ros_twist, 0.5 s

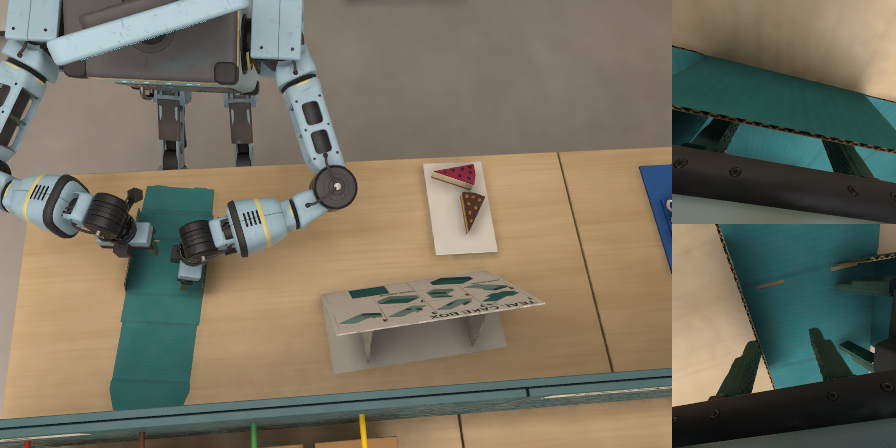R 477 -62 821, 1 6 -100, 1 100 6, 56. L 495 34 757, 0 -31 -95, 100 -1 0, 85. Base. Camera 904 338 2090, -37 4 -93, -2 100 5

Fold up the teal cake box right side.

right_twist: {linear: {x: 0.002, y: -0.003, z: -0.008}, angular: {x: 0.01, y: 0.00, z: -0.01}}
right_gripper: {position: 0.038}
left_twist: {linear: {x: 0.000, y: 0.000, z: 0.000}, angular: {x: 0.00, y: 0.00, z: 0.00}}
left_gripper: {position: 0.085}
cmd_vel: {linear: {x: 0.000, y: 0.000}, angular: {z: 0.000}}
